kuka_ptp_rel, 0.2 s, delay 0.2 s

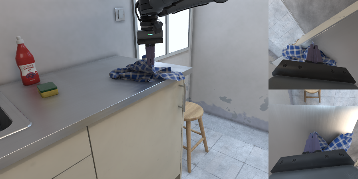R joints 8 0 -28 79 -45 -84 -27, 388 -34 999, 0 0 -100, -99 -17 0, 3. L joints -34 11 -6 118 -35 -81 1, 205 205 1015, 0 1 -100, 70 72 0, 2. Torso joints 755. Base. Camera -259 786 1203, 65 -66 -38, -73 -68 -7

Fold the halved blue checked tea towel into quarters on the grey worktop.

R: PTP_REL {A1 1.79, A2 -0.03, A3 1.52, A4 -2.01, A5 -4.83, A6 0.47, A7 -5.17}
R: GRIP(0.0)
L: PTP_REL {A1 -2.62, A2 3.12, A3 -1.06, A4 1.09, A5 1.51, A6 2.37, A7 1.17}
L: GRIP(0.9)
